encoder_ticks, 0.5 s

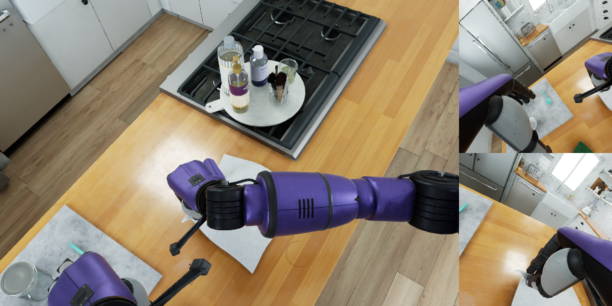R joints 60 8 -52 65 11 -81 63, 1012 -143 73, 8 1 -100, 93 -37 7, 0, tips 26 63 217, 36 88 220, 7 85 218, -22 88 213, -48 92 191. L joints 65 12 -38 88 26 -102 38, 907 142 312, 0 0 -100, -100 0 0, 168, tips 26 18 216, 37 -182 218, 7 -183 219, -22 -184 213, -49 -181 180. Torso joints 605. Camera 615 91 1060, 35 -38 -85, -82 -57 -9
2726,2139,1460,2789,2178,1128,2765,0,26,63,217,36,88,220,7,85,218,-22,88,213,-48,92,191,2788,2186,1610,3050,2342,887,2478,168,26,18,216,37,-182,218,7,-183,219,-22,-184,213,-49,-181,180,605

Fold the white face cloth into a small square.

2665,2277,1466,3042,2259,1200,2639,0,30,98,204,34,67,211,7,77,214,-22,88,213,-48,92,191,2786,2186,1610,3052,2341,888,2480,168,26,18,216,37,-182,218,7,-183,219,-22,-184,213,-49,-181,180,605
